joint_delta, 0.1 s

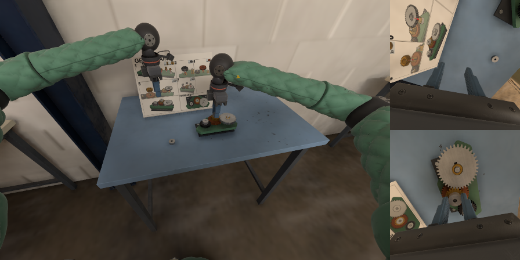R joints 82 37 -76 113 -93 100 154, 693 -70 91, 0 0 -100, -98 -20 0, 26. L joints 93 47 -81 109 95 -100 -3, 738 200 170, 0 1 -100, -91 -42 0, 44. Torso joints 580. Camera 147 4 485, 73 3 -68, 4 -100 0

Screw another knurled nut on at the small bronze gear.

R500499500499501501500515
